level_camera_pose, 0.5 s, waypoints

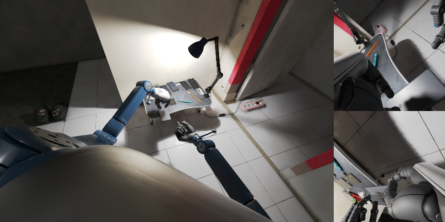R 82 768 568, -56 -26 79, -15 97 21, 0, tips 46 111 135, 41 156 172, 7 57 91, -14 54 83, -31 53 78. L -32 816 739, -2 99 12, -96 1 -26, 9, tips 22 -44 177, 22 -88 178, 9 -62 106, -14 -57 94, -30 -56 85. Camera 1114, 0 76 65, 100 0 0
R521692392444474579485597521000t500500500i500500500m500500500r500500500l500500500 L492704435498599512404501474009t500500500i500500500m500500500r500500500l500500500

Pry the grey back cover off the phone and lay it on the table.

Rt500501500 L496705415501600501403501475009t500501500
